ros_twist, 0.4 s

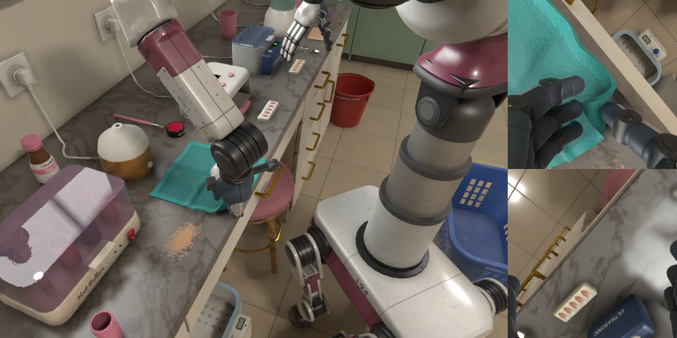R 549 17 915, 0 0 -100, 0 100 0, 126, tips 0 -75 145, 23 74 147, 0 74 147, -23 74 147. L 161 424 810, 38 -2 -93, -92 5 -38, 15, tips 0 17 145, 23 -16 147, 0 -16 147, -23 -15 147. Camera -343 584 1403, 66 -29 -69, -40 -92 0

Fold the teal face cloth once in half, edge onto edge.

right_twist: {linear: {x: 0.000, y: 0.000, z: 0.000}, angular: {x: 0.00, y: 0.00, z: 0.00}}
right_gripper: {position: 0.126}
right_thumb: {thumb_x: 0.000, thumb_y: 0.000, thumb_z: 0.000}
right_index: {index_x: 0.000, index_y: 0.000, index_z: 0.000}
right_middle: {middle_x: 0.000, middle_y: 0.000, middle_z: 0.000}
right_ring: {ring_x: 0.000, ring_y: 0.000, ring_z: 0.000}
left_twist: {linear: {x: -0.007, y: 0.000, z: 0.022}, angular: {x: 0.01, y: 0.07, z: 0.00}}
left_gripper: {position: 0.024}
left_thumb: {thumb_x: 0.000, thumb_y: 0.000, thumb_z: 0.000}
left_index: {index_x: 0.000, index_y: 0.000, index_z: 0.000}
left_middle: {middle_x: 0.000, middle_y: 0.000, middle_z: 0.000}
left_ring: {ring_x: 0.000, ring_y: 0.000, ring_z: 0.000}
